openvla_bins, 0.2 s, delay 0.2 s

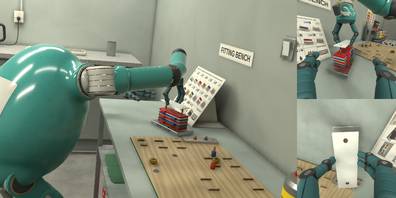R 123 14 1858, -11 96 24, 78 -7 62, 51, tips 0 -35 146, 12 34 147, -12 34 147. L -16 -10 1932, 83 30 -48, -54 15 -83, 126, tips 0 75 145, 12 -74 147, -12 -74 147. Base. Camera 583, 11 -97 -24

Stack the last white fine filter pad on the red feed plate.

128 131 129 128 128 128 74 128 128 128 128 128 128 128 128 128 128 128 128 128 128 128 255 128 128 128 128 128 128 128 128 128 128 128 128
